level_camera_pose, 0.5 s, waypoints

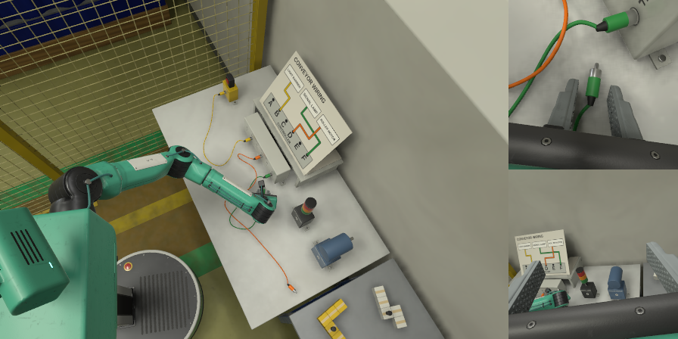R 14 800 -105, 71 15 69, 68 11 -73, 110. L 107 1431 504, 7 77 64, 99 0 -11, 32. Base. Camera 1460, 4 92 39, 100 -5 0
R503700224571515569568511427110 L527858376507577564599500489032 B500500500

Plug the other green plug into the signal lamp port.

R504700224 L527861378
